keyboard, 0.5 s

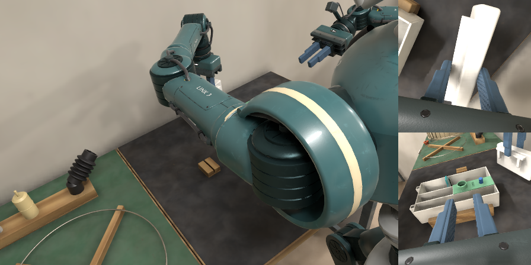R 243 460 851, -82 31 -49, -52 0 86, 25. L -58 525 858, 0 100 0, -80 0 60, 36. Base. Camera 640, -9 62 78, 99 15 0

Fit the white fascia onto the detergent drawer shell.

L> d2 r16 s4 e1 x36
